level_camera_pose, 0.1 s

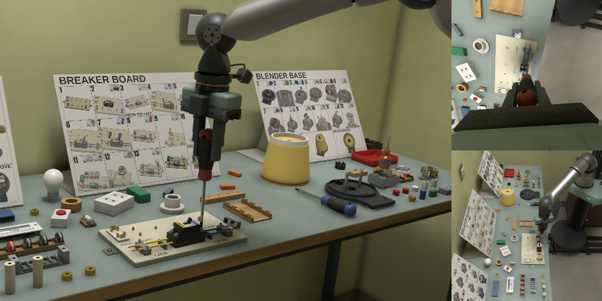R -10 304 1068, 0 100 -1, 78 -1 -63, 33. Camera 500, 2 27 96, 100 -9 0
R498576517500600499578499437033

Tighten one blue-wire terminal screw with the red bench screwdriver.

R498577517499600499560500420000
